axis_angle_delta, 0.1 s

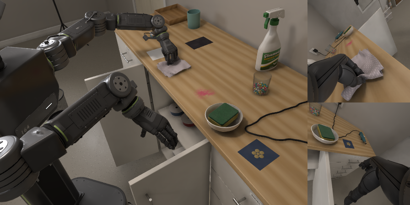R 548 25 1015, 0 0 -100, 100 0 0, 81, tips 13 -10 103, 18 89 104, 3 90 105, -11 90 102, -24 88 86. L 380 604 894, 4 -3 -100, -76 65 -5, 0, tips 12 -28 105, 19 -40 105, 4 -42 105, -10 -38 102, -24 -40 92. Camera 773 -417 1562, -35 69 -64, 93 35 -13

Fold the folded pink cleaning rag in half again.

right position: 0.0 0.0 0.0
left position: 0.3 -0.2 1.7; rotation: -0.13 0.94 0.32 0.1; gripper: 0.0; thumb: 0.1 -1.9 -0.7; index: -0.2 0.8 -0.3; middle: 0.0 0.5 -0.2; ring: 0.0 0.0 0.0; little: 0.0 0.0 0.0
